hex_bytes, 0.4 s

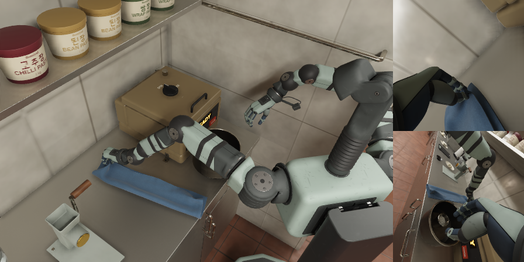R 268 811 870, -9 99 -4, -93 -10 -35, 28, tips 13 19 105, 17 60 105, 3 59 106, -10 60 102. L -327 1046 853, -34 93 16, 83 38 -40, 1, tips 12 -29 105, 18 -43 106, 2 -43 106, -11 -39 103. Camera 1086, 3 71 71, 100 -5 0

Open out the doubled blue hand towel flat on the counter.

800800800800800800A668008008008008008008008008008008008008287FF7F99167FE803FFF800800800800800800800800800800800800
